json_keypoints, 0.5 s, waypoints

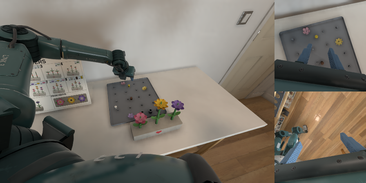R 229 -542 1149, 0 0 -100, 0 -100 0, 110. L 561 324 953, 49 10 -87, 20 -98 0, 47. Base. Head 26 44. Camera 103 36 1357, 65 31 -70, 44 -90 0
{"right": {"points": [229.4, -541.7, 1268.7, 229.4, -476.7, 1148.7, 229.4, -606.7, 1148.7]}, "left": {"points": [502.5, 311.9, 1056.7, 567.7, 291.2, 952.5, 554.0, 357.0, 952.6]}, "base": [0.0, 0.0, 0.000], "head": [0.453, 0.770]}

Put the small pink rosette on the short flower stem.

{"right": {"points": [229.4, -541.6, 1268.6, 229.5, -476.7, 1148.6, 229.5, -606.7, 1148.6]}, "left": {"points": [579.8, 365.8, 976.1, 646.0, 383.8, 872.1, 599.0, 431.7, 872.1]}, "base": [0.1, -0.2, 0.000], "head": [0.451, 0.769]}
